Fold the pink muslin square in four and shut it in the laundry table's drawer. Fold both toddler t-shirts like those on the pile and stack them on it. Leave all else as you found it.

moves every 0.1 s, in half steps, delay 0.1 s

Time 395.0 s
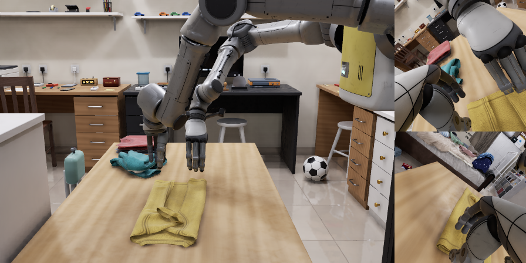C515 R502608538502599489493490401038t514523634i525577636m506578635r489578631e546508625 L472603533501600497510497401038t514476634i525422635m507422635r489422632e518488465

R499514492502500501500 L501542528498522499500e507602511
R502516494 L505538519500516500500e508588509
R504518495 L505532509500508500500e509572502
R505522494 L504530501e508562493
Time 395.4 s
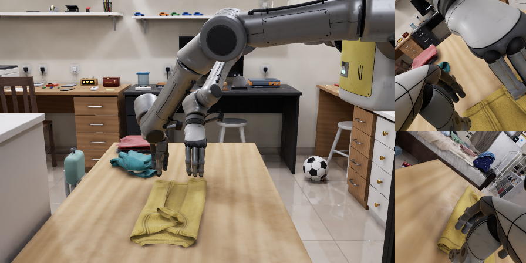C515 R502612536502599490494490401038t514523634i525577636m506578635r489578631e544509623 L472611539501600495495495400038t514476634i525422635m507422635r489422632e519507469

R503524492 L503528492e505556491
R503528492 L503528490502500501500e505552491
R502524494 L502522491e506546492
R502518494 L504516495
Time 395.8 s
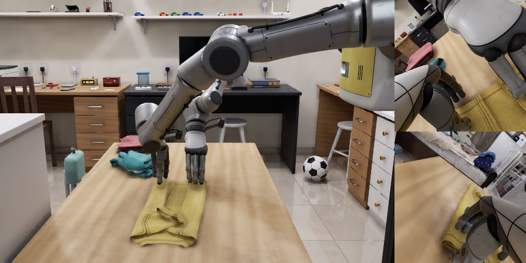C515 R502618535502599490494490401038t514523634i525577636m506578635r489578631e543513621 L472618538501600495494495400038t514476634i525422635m507422635r489422632e520516467

R501510496 L504508495
hold
Rt501503500i500497500m500497500r500497500 L504500495t501497500i500503500m500503500r500503500
R504502495t500504500m500499500r500494500 Lt500496499i500501500m500501500r500505500
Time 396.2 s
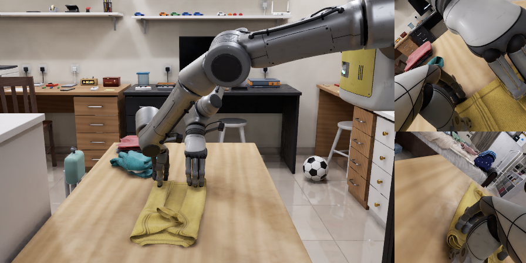C515 R502619535501600490493490401038t514523634i525577636m506578635r489578631e543515620 L472619538501600495495495400038t514476634i525422635m507422635r489422632e521520466

R503502492t501509499i500495499m500498500r500494500 L504500495t501492499i500503500m500502500r500505500e504518495
R503502490t501514497i500492498m500497499r500495500 L505500494t500497500m500502500r500502500e502518491
R503502490t501512497i500494498r500497500 L503498490t500497500i500504500m500505500r500504500e500516490
R503500490t500510497i499494499m500496499r500497500 L503498490t500498500i500504500m500505500r500504500
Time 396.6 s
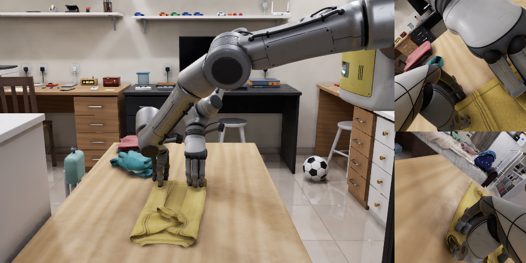C515 R502620534502600490493490401022t516534633i525570634m506574635r489571631e542515620 L472620537501600495495495400029t515471634i525425635m507425635r489427632e520521465

R502498491t500506499m500497500 L503500490t500498500i500504500m500505500r500506500
R502496491t499505499i500496500 L503498490t500498501i500504500m500505500r500505500
R502496491t499503500i500497500m500498500r500498500 L503496490t501496501i500507500m500505500r500506500e501514493
R503494490t499504500i500496500m500497500r500497500 L503494490t501496501i500505500m500505500e499516492
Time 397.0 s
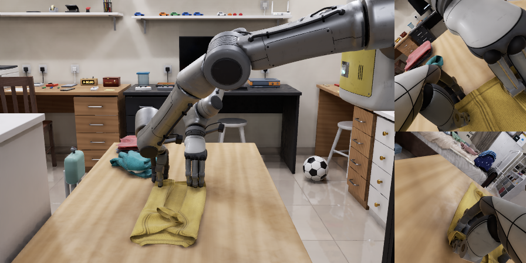C515 R502620532501599490494490401011t517541631i524566634m506570634r489569631e541516619 L472619536501600495494495400020t516467634i525430635m507432635r489434632e520521463

R503494492t499503500m500497500r500497500 L500494490t501496500i500505500m500505500r500506500e501514493
R502494494t499504499i500497499m500497500r500497500 L502494494t501496500i500505500m500505500r500506500e502512497
Rt499504499i500496499m500497500r500497500 L504496495t501495500i500505500m500505500r500506500
R502496497t499504499m500497500r500497500 Li500505500m500505500r500506500
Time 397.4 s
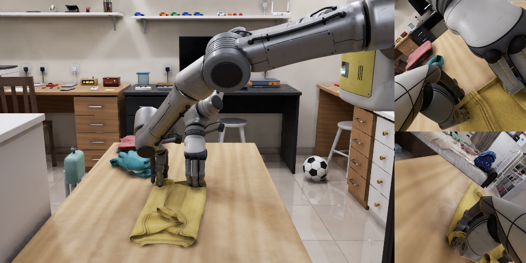C515 R502619531501599490494490401005t518544631i524562634m506567634r489565631e541515618 L472619535501600495495495400009t516462634i525437636m507438636r489441632e519522460

Rt499503499 Lt501495500i500506500m500505500r500506500
Rt499504499i500496499m500498500r500498500 Lt501495500i500506500m500506500r500505500
R504496495t499504499r500498500 L502494497t501494500i500507500m500506500
R504490495503500500500t499504499m500498499 L502488497503500500500t501492499i500507498m500507499
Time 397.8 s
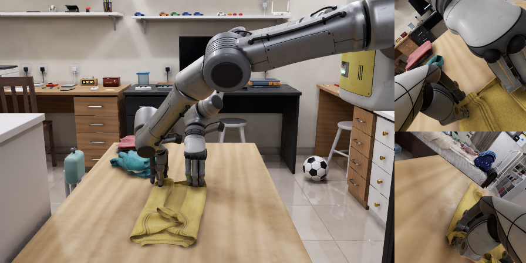C515 R502619531501599490494490401002t518544631i524561634m506564634r489562631e540515618 L472619534501600495495495400002t517460635i525442636m507443637r489448632e519522460

R504482495506500499500t500505498i499496499m500498499r500498500 L504482495506500499500t501492498i499506498m500504498
R503478492507500501500t500505498 L503478492508500499500t502484495i498508497m499507496
R503476492507500501500t500505499m500498500 L503476492508500499500t503478493i497510497m499507497
R503478492507500501500t500505499e484468485 L501478493507500501500t503478492m499507497
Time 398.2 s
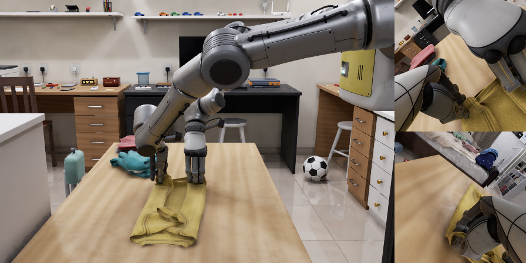C515 R502616531502600494494494400002t518544631i524561634m506563634r489560631e538510617 L472615534501600499495499400000t517460636i525446636m507447635r489448632e518519457

R502484497506500499500t500506499i500495499e487476487 L501484496t503478493
Rt500506498m500497500r500499500e493494492 L502492497503500500500t502480493
Rt500507497i499494498m500497499r500498500 Lt502480493
Rt500507497i499493498 Lt502480493
